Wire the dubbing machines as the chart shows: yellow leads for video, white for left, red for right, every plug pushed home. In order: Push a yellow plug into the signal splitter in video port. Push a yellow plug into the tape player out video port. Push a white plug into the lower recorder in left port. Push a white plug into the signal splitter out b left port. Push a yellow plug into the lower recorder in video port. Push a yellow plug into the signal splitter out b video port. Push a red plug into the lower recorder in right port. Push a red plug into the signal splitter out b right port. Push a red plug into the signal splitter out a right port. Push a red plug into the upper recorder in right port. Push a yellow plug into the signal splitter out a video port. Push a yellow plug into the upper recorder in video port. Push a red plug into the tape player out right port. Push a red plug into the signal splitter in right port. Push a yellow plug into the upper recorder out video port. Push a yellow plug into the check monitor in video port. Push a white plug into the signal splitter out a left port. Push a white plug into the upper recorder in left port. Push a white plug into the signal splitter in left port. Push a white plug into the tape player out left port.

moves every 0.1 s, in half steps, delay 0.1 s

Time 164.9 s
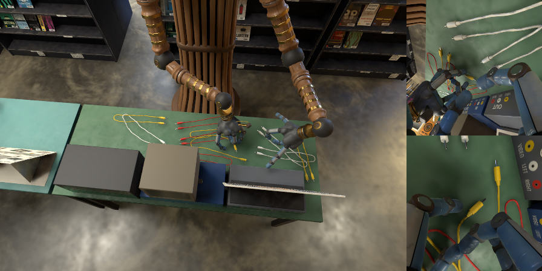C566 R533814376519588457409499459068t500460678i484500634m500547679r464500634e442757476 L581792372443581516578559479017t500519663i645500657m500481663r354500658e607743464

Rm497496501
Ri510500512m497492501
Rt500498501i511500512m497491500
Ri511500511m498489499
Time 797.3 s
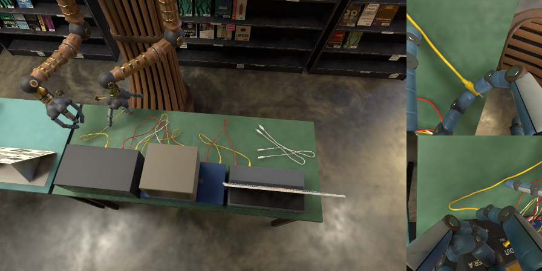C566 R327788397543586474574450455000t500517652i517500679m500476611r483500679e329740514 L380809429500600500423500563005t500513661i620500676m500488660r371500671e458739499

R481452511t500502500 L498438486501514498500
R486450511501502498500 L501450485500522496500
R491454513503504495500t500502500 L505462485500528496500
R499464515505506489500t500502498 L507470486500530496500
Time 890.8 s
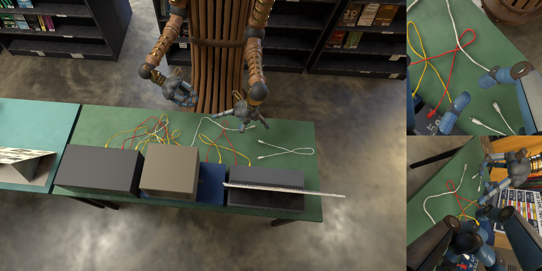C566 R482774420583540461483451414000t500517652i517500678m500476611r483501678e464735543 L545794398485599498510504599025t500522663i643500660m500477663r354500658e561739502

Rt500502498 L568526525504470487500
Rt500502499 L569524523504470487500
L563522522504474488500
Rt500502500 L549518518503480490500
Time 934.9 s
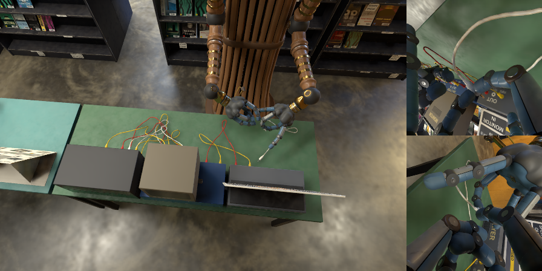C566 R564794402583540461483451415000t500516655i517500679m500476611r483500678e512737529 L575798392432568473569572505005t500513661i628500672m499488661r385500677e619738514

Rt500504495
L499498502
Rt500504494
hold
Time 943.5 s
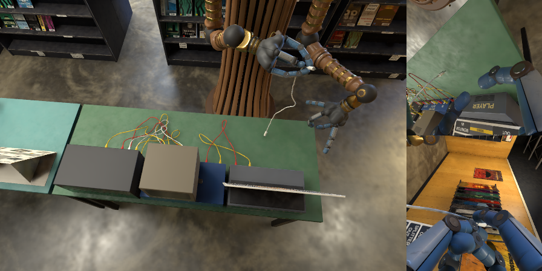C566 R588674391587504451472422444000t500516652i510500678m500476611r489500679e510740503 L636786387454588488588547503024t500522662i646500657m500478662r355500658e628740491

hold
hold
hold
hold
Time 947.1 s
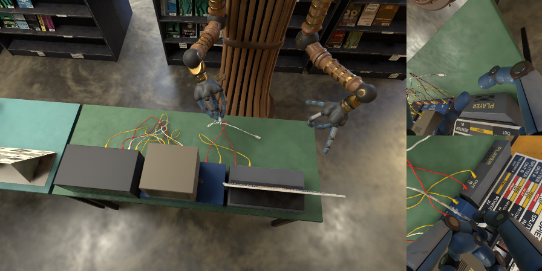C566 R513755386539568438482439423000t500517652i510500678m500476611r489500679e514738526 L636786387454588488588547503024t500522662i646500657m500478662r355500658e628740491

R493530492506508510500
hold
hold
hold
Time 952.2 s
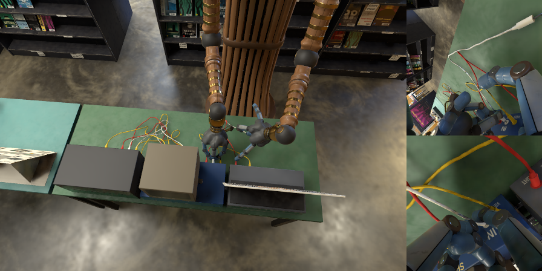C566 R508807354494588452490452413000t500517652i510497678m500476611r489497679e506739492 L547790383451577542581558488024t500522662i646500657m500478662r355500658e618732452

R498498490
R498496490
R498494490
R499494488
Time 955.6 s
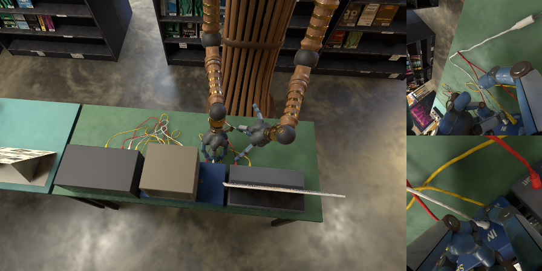C566 R508808354494587452490452413000t500517653i518501679m500476611r482501679e506739492 L547790383451577542581558488024t500522662i646500657m500478662r355500658e618732452

Rt500502500r500499500
Rt500502500
Rr500499500
R500494504t500504495
R504476520500498496500
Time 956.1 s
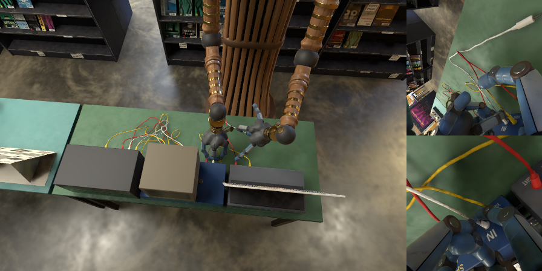C566 R508808354494587452490452413000t500515656i517500679m500476611r483501679e506739492 L547790383451577542581558488024t500522662i646500657m500478662r355500658e618732452

R505456538499496493500t500504494 L501498503500498500500
R508444560498494486500 L502496505498492495500
R513444578497490479500 L503494508498484490500
R514448588495488475500 L502492510498478486500
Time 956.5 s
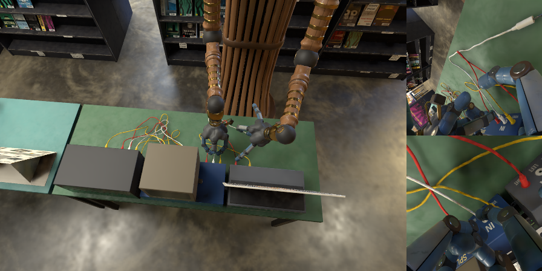C566 R509800362501587451490452413000t500517652i517500679m500476611r483500679e508740501 L547789383452578540582556490024t500522662i646500657m500478662r355500658e618732453

R516454589495488475500 L505492507499474484500
R519462583496486473500t500502499 L508494506499472484500
R519468574496486469500e524492555 L509496504497472483500
R516472566496486469500t500502499 L510496507497472483500
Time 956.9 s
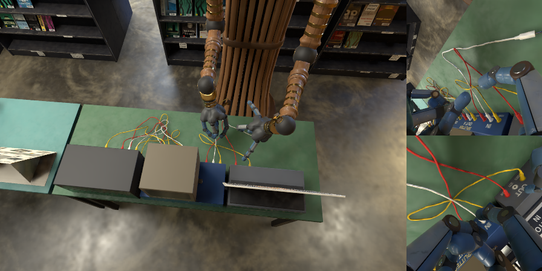C566 R514790380522583449489450414000t500517652i517500679m500476611r483500679e512739519 L548788384454584530588546506024t500522662i646500657m500478662r355500658e619735460

R514474561496484469500t500502499 L512496508497472483500
R513476558496484469500t500502500 L514496507500472482500
R513476555496484469500t500502500 L515496505500472482500
R514480552496484469500t500502498e498496517 L518498504497472483500
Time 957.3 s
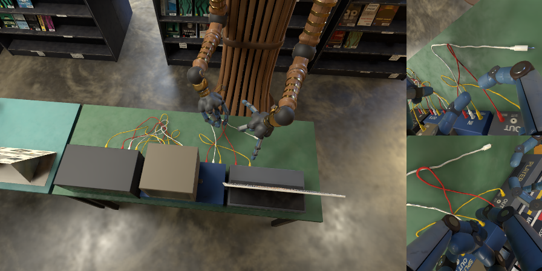C566 R518783394545574450486450414000t500516655i517500679m500476611r483500679e516737529 L551788384460590520590534526024t500522662i646500657m500478662r355500658e619737467

R515484550496484469500t500504495e487498516 L518498504497472483500
R513486549496484469500t500504494 L516498504497472483500
R512488544496484469500t500504495 L516498504498474481500
R513492538495486470500t500503496 L520502501500474482500
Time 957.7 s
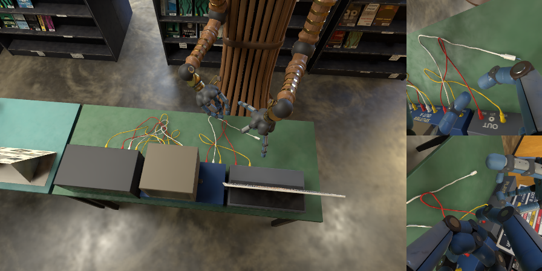C566 R521779405566559454485451414000t500516653i517500679m500476611r483500679e516736533 L555788385469595510586523545024t500522662i646500657m500478662r355500658e619738472

R514496534496488473500 L523510498499472484500
R513498527497488479500 L528518498497472483500
R508498520496492485500 L532524498498472481500
R504498511498496490500t500502499 L537530498498472481500
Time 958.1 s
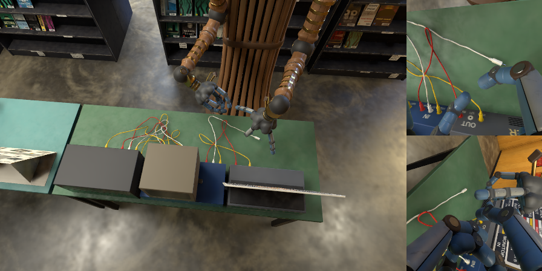C566 R525777412580544459483451414000t500517652i517500679m500476611r483500679e516736533 L561790384480598504577513563024t500522662i646500657m500478662r355500658e619738474

L537534498497474483500
Rt500502499 L537534498499476484500
Rt500502499 L535532497498478486500
Rt500502500 L528526498497482487500
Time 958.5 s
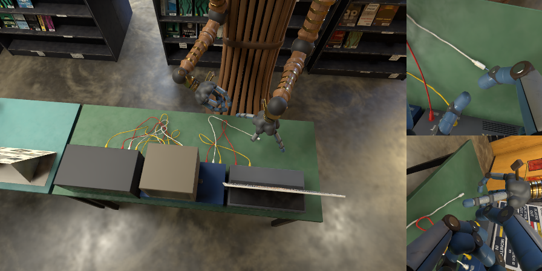C566 R525777414583540460482451415000t500517653i517500679m500476611r483500679e516736533 L569798383493600501564503577024t500522662i646500657m500478662r355500658e620739476

Rt500502500 L521518499498486490500
L513510500
Rt500504495
hold
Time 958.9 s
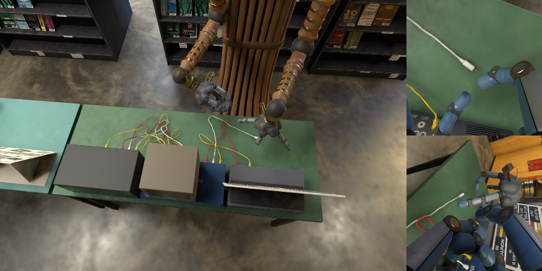C566 R525777414583540460482451414000t500515656i517500679m500476611r483500679e516736533 L574802382500600500555500583024t500522662i646500657m500478662r355500658e620739476

Rt500504494 L501498503500498500500
hold
hold
L496510504500498500500
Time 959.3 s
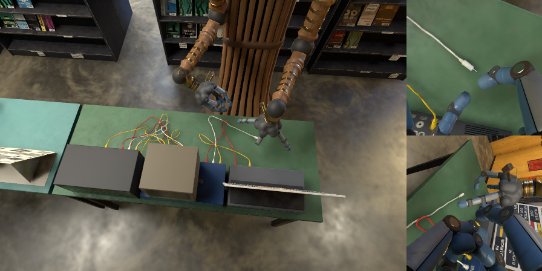C566 R525777414583540460482451414000t500517652i517500679m500476611r483500679e516736533 L574802383500600500554500584024t500522662i646500657m500478662r355500658e620739476

L492524507500496500500
Rt500502499 L491534509498494499500
L491538513498492499500
Rt500502499 L491540513500490500500
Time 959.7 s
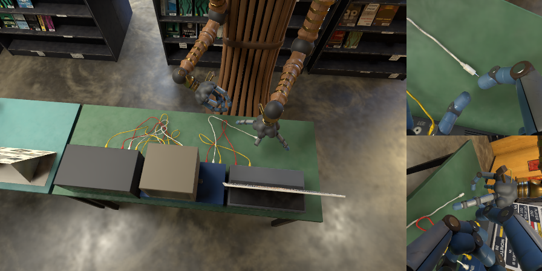C566 R525777414583540460482451414000t500517652i517500679m500476611r483500679e516736533 L573807384500600500552500585024t500522662i646500657m500478662r355500658e620739477

Rt500502499 L492540512500492500500
Rt500502500 L495534506499496502500
Rt500502500 L496524503499498502500
Rt500502498 L499516502
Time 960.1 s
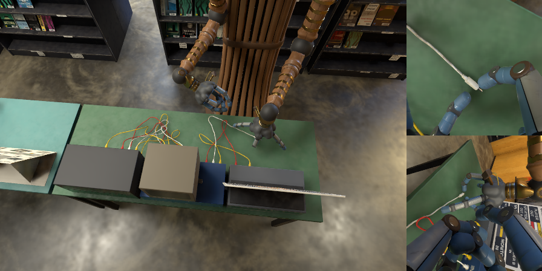C566 R525777414583540460482451414000t500516655i517500679m500476611r483500679e516736533 L571816385501600500547500588024t500522662i646500657m500478662r355500658e619739477

Rt500504495 L500512500
Rt500504494 L502508501
Rt500504495
Lt500501501m500499501
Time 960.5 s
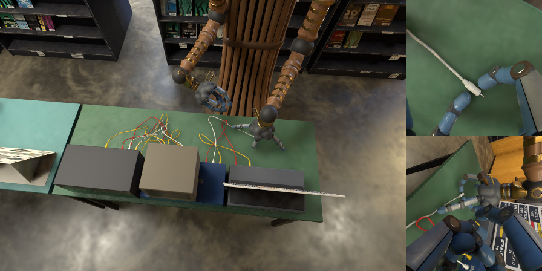C566 R525777414583540460482451414000t500517653i517500679m500476611r483500679e516736533 L570819385500600500547500588024t500522662i646500657m500478662r355500658e619739477

hold
Lt500498501m500502501
Lt500493501m500507501
Rt500502498 Lt500499499m500502499
Rt500502499 Lt500496497i497500503m500507496r504500504
Lt500493496i494500505m500511493r508500506
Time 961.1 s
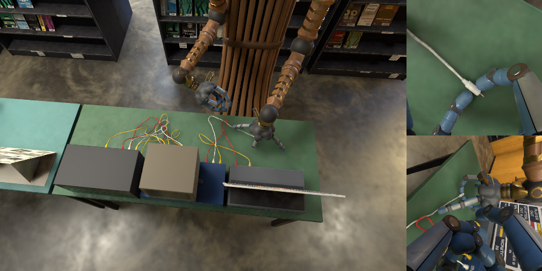C566 R525777414583540460482451414000t500517652i517500679m500476611r483500679e516736533 L571819385500600500547500588015t500517662i646500657m500482662r355500658e619739477

Rt500502499 Lt500492496i492500506r508500506
Rt500502500 Lt500495498i492500506m500507496r508500506
Rt500502500 Lt500496498i492500506m500507496r508500506
Rt500502498 Li492500506r508500506
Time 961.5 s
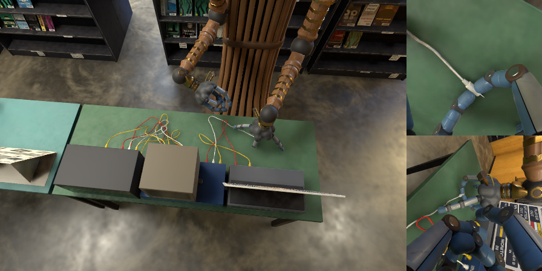C566 R525777414583540460482451414000t500516655i517500679m500476611r483500679e516736533 L571819385500600500547500588006t500513660i642500660m500488659r361500663e619739477

Rt500504495 Lt500496498r508500506
Rt500504494 L501502503t500495497i492500506r508500505
Rt500504495 L501500503m500508495r508500505
Rt500503496 L501494503r508500505
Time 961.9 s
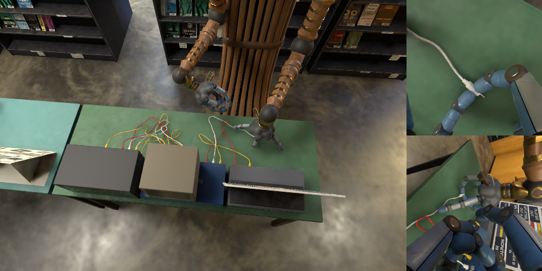C566 R525777414583540460482451414000t500517653i517500679m500476611r483500679e516736533 L571818385500600500547500588005t500513660i640500662m500488660r364500665e619739477

L501488503i492500506r508500505
L500484504t500495497i492500505r508500505
L500482504i492500505r508500505
Rt500502499 L500480504i492500505r509500505
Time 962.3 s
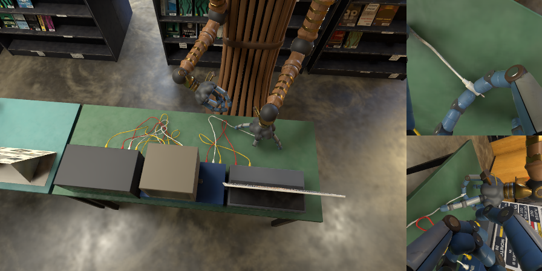C566 R525777414583540460482451414000t500517652i517500679m500476611r483500679e516736533 L570816386500600500547500588005t500513661i631500668m500488660r373500671e620739478

L500482504t500494497i492500505m500509494r509500504
Rt500502499 L501488503i492500504r508500504
Rt500502499 Li492500504
Rt500502500 Lt500494496i493500504m500510493
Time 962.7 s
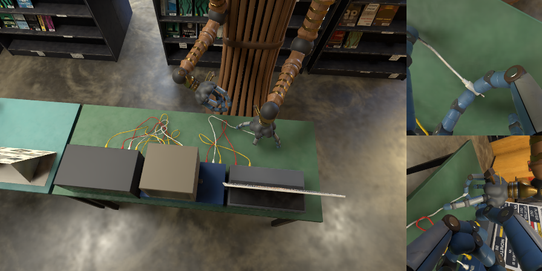C566 R525777414583540460482451414000t500517653i517500679m500476611r483500679e516736533 L570813386500600500547500588005t500512661i622500674m500488661r383500676e620739478

Rt500502500
hold
Rt500504495
R507502499 L500486504496504503500
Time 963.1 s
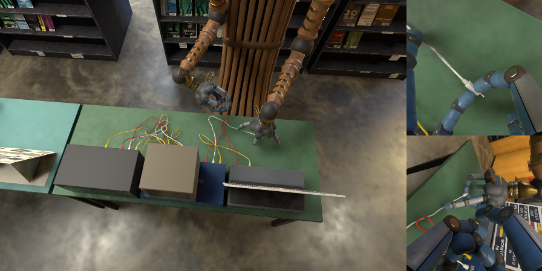C566 R525777414583540460482451414000t500515656i517500679m500476611r483500679e516736533 L570813386500600500547500588004t500512662i616500677m500488661r385500677e620739478

R513506496t500504494 L497470505490510506500
R519508494 L496458509486516511500
R523508494 L495452511484520514500
R525508490 L496458509484520514500
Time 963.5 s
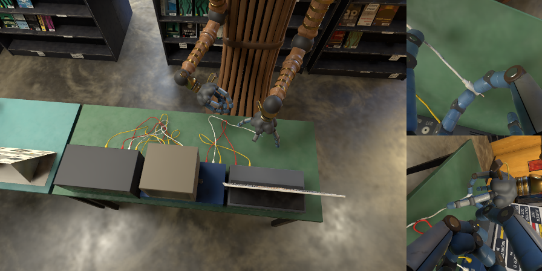C566 R528779412583540461483451414000t500517652i517500679m500476611r483500679e516736533 L569806387494600492554510583004t500512662i616500677m500488661r385500677e621740484

R528510489 L497468505482520513500
R530514488t500502498 L499478506481520515500
R533516487t500502499 L498486508483520516500
R533514487499500502500 L496490507484522514500
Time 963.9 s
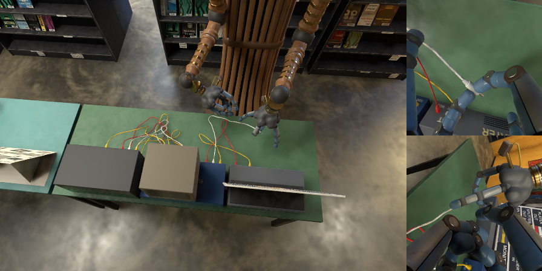C566 R534782409583540461483451414000t500517652i517500679m500476611r483500679e515736532 L568799388481596481565527571004t500512662i616500677m500488661r385500677e624740494

R532514489t500502500 L499490506482522513500
R532514489t500502500 L498490508481520515500e505496547
R530514488t500502500 L496492507481520515500
R530514488 L496494507481520515500
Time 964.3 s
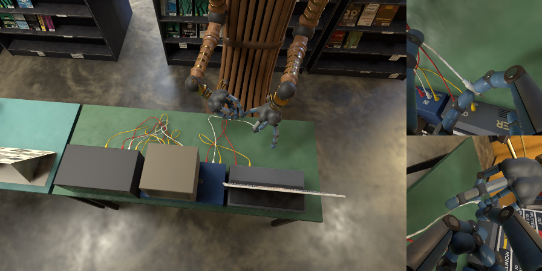C566 R541785406583540461483451414000t500516656i517500679m500476611r483500679e515737531 L566797389467591473572542555004t500512662i616500677m500488661r385500677e626740504

R530514488t500504495 L498494508483520516500
R528512489 L501496507483520516500
R526512488t500504494 L500496504481522515500
R523512489 L500498504481522515500
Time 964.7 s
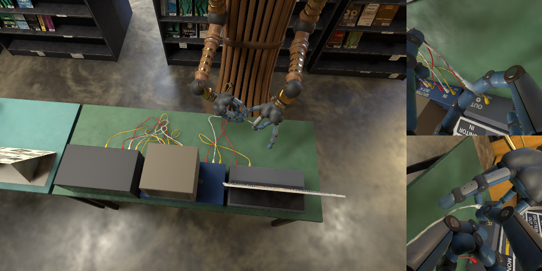C566 R548788403583540461483451414000t500516654i517500679m500476611r483500679e515737530 L565796389453582468573557537004t500512662i616500677m500488661r385500677e628739512

R521510493 L500498504483520516500
R519508494 L500498504484518514500
R516506495 L501496503485518513500
R513504496t500502498 L501498503487514512500
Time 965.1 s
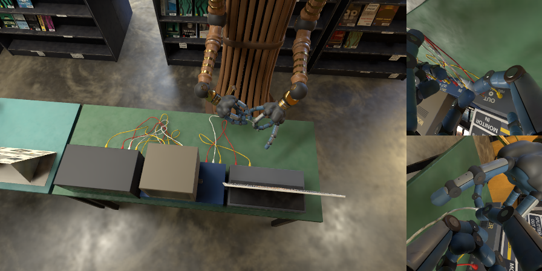C566 R552791401583540461483451414000t500517652i517500679m500476611r483500679e514737528 L565795390439572467571568517004t500512662i616500677m500488661r385500677e629738515

R513506497t500502499 L501500503489512508500
R508504497 L501500503493508505500
Rt500502500
hold
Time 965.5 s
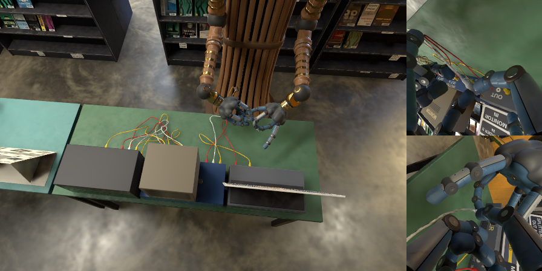C566 R555792400583540461483451415000t500517653i517500679m500476611r483500679e514738527 L565795390433566467568573507004t500512662i616500677m500488661r385500677e630738516

Rt500502500
Rt500502498
Rt500504495
R504500502
R514504498500502500500t500504495
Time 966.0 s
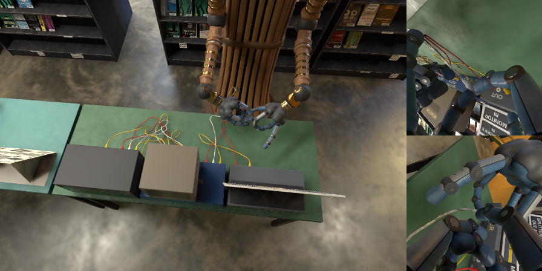C566 R555792400583540460483451415000t500516655i517500679m500476611r483500679e514738527 L565795390433566467568573507004t500512662i616500677m500488661r385500677e630738516

R525508495501506498500t500503496
R530510490
R528510489498504499500
R522508491
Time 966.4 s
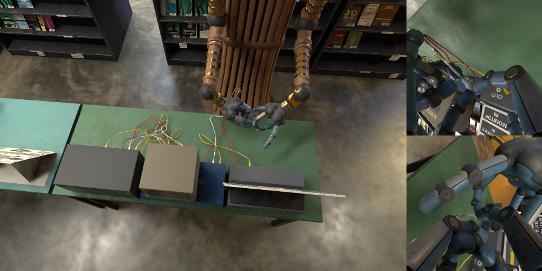C566 R559794399582540459480452415000t500517652i517500679m500476611r483500679e514738527 L565795390433566467568573507004t500512662i616500677m500488661r385500677e630738516

R516506495t500502499
R506500496
Rt500502499
Rt500502499
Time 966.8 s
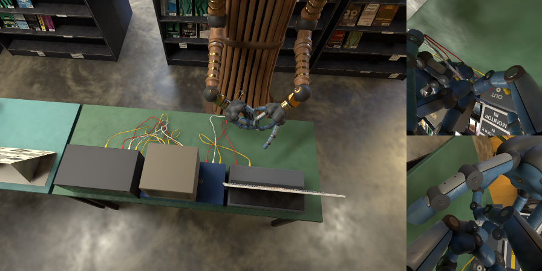C566 R563795397582539457479451415000t500517653i517500679m500476611r483500679e514738526 L565795390433566467568573508004t500512662i616500677m500488661r385500677e630738516

Rt500502500
Rt500502500i491500498r508500498
Rt500502498
Rt500504495i490500497r509500498
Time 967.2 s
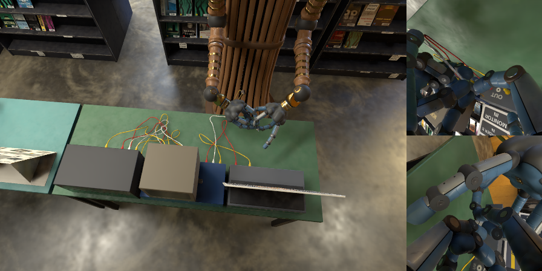C566 R563795397582539457479451415000t500515656i513500678m500476611r486500678e514738526 L565795390433566467568573507004t500512662i616500677m500488661r385500677e630738516

Rt500504494i491500496r508500497
Rt500504495i488500494r510500496
Ri486500492r512500495
Ri485500491r513500494
Ri484500490r515500491
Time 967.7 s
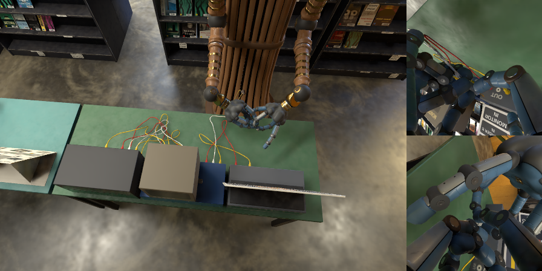C566 R563795397581539457479451415000t500517652i510500679m500476611r489500679e514738526 L565795390433566467568573507004t500512662i616500677m500488661r385500677e630738516

Rr516500490
Rt500502498
hold
L499500502
hold
Lt500496497m500506496
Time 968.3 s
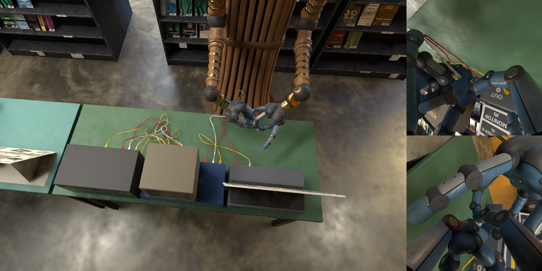C566 R563795397581539457479451415000t500517653i510500678m500475611r490500679e514738526 L565795390433566467568573507004t500512662i616500677m500488661r385500677e630738516

L500498500t500499499m500502499
Lt500501500m500499500
Lt500502500m500498500
Lt500502500m500498500
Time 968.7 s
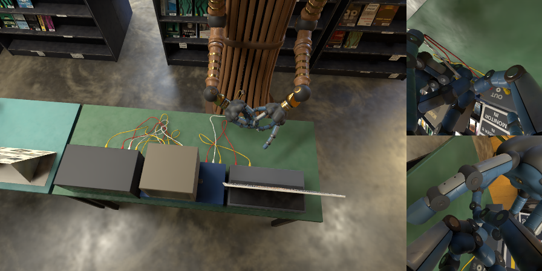C566 R563795397581539457479451415000t500516653i510500678m500476611r490500679e514738526 L565795390433566467568573507006t500513662i616500677m500487662r385500677e630738515

Lt500503500m500497500
Lt500507500i509500496m500493500r491500496
Lt500507501i517500491m500493501r483500491
Li521500487m500494501r483500490
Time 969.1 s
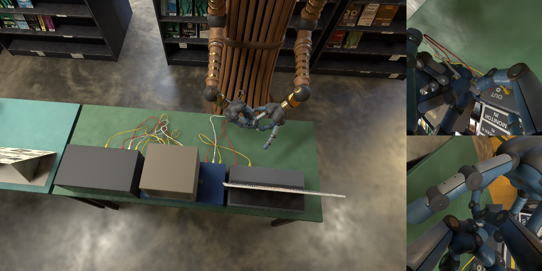C566 R563795397582539457479451415000t500517652i510500678m500476611r490500679e514738526 L565795390433566467568573507017t500519662i621500675m500482661r380500675e630738515

Li518500487r484500489
L500500500t500501500i512500491r485500489
L501500498i508500493r489500491
L504498497r493500494
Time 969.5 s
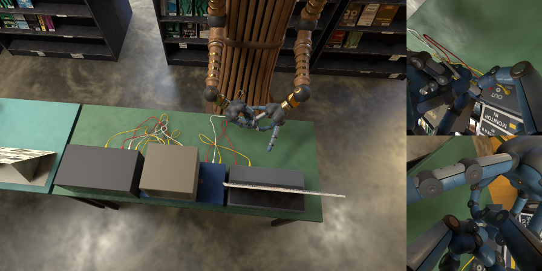C566 R563795397582539457479451415000t500517652i510500678m500476611r490500679e514738526 L565795389433566467568573507025t500522663i643500661m500478663r359500662e630738515

L509494500i502500498
L515490501i503500497
L522480504i503500497
L530472506i505500496
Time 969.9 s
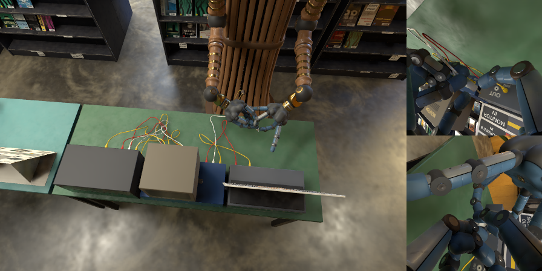C566 R563795397582539457479451415000t500516653i510500678m500476611r490500679e514738526 L567794389433566467568573507025t500522663i641500662m500478663r355500658e630738515

L533472510i505500496
L530476511
L517486506i503500497
L504496502
